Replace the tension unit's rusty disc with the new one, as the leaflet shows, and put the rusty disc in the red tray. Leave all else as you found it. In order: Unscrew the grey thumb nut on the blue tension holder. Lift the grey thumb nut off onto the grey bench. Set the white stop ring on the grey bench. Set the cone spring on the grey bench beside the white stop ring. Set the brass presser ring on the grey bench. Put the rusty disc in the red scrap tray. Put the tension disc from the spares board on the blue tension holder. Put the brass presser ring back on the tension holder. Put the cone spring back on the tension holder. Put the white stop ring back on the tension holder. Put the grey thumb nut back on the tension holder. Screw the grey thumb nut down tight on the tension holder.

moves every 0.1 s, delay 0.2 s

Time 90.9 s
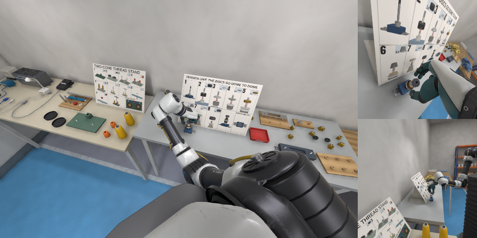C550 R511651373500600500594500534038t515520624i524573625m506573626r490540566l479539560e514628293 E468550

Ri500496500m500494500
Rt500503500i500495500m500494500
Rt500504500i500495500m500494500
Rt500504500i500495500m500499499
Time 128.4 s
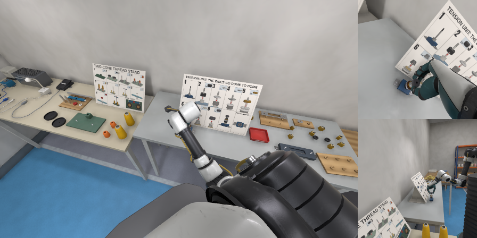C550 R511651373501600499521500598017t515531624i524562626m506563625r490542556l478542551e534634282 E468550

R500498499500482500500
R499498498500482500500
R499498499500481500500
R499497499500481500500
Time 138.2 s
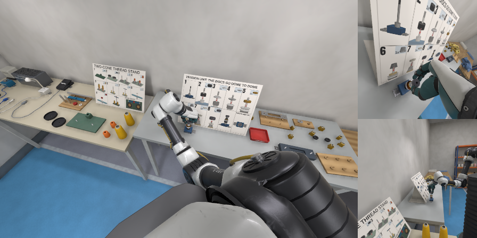C550 R511651373500600499594501534018t515530624i524562625m507564625r490540563l479539557e514628294 E468550

Rt501516495l500500498
Rr500501497l500500498
R499498498501496500500t501517495r500501497l500501498
R499499498501492500500i498489497m500492497
R500499498500488500500r500501498l500501499
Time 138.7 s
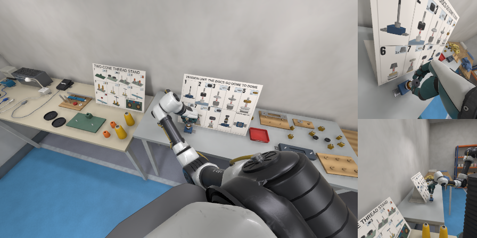C550 R511651373500600499594501534018t515531624i524562625m506564625r490540559l479539553e514628294 E468550

R500499498500484500500t501518494i497488496m500490496l500501499
R500499498500482500500r500501499
R500499498500481500500r499501499l500501499
R500498498500482500500m500491497r499502499
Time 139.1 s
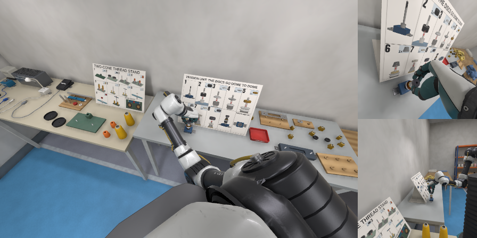C550 R511651373500600500588500548017t515531624i524562626m506564625r490541557l478541551e516630291 E468550

R500499498500482500500
R500499498500481499500
R500499498500481499500
R500499498500481500500
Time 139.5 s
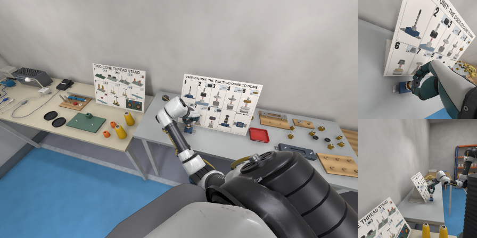C550 R511651373500600500573501568017t515531624i523562626m506564625r490543556l478542551e520632286 E468550

R500499498500482500500
R500499498500482500500
R500498498500481500500
R500498498500481500500
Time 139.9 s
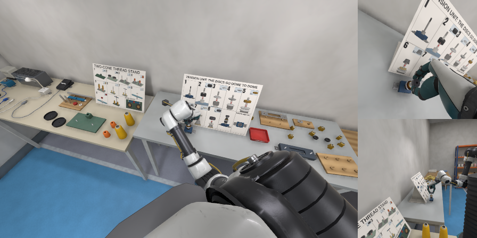C550 R511651373500600500553500585017t515531624i523562626m506564625r490543556l478542551e525633283 E468550

R500499498500482500500
R500499498500482500500
R501498498500482500500
R501498498500481500500
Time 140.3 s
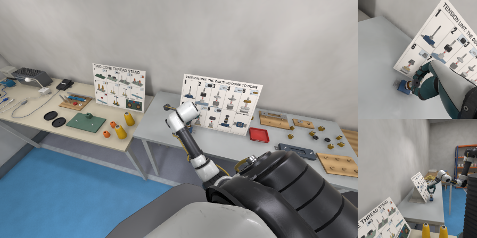C550 R511651373500600500530500595017t515531624i523562626m506564625r490543556l478542551e532634282 E468550

R500498498500481500500
R500498498500482500500
R501498498500482500500
R501499498500482500500
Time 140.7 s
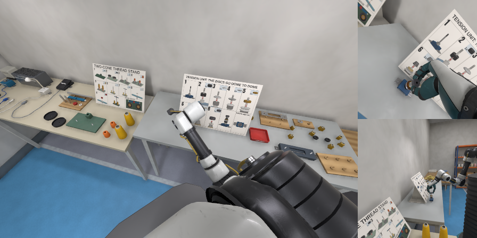C550 R511651373501600500505500600017t516531624i523562626m506564625r490543556l478542551e542633281 E468550

R500499499500481500500
R500498499499481500500
R501498499499482500500
R500498500500482500500
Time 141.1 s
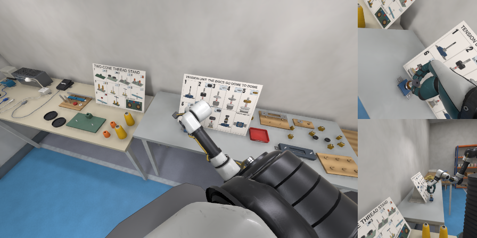C550 R512651373501600500480500598017t515531624i523562626m506564625r490543556l478542551e552630283 E468550

R500499500500482500500
R500498500500482500500
R500498500500482500500
R501498500500482500500
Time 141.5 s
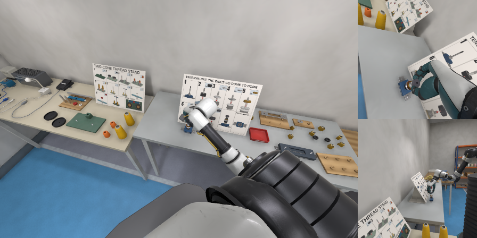C550 R512650373501600500456500590017t515531624i523562626m506564625r490543556l478542551e562626286 E468550

R501499499500482500500
R501499499500482500500
R500499500500482500500
R500498500500481500500
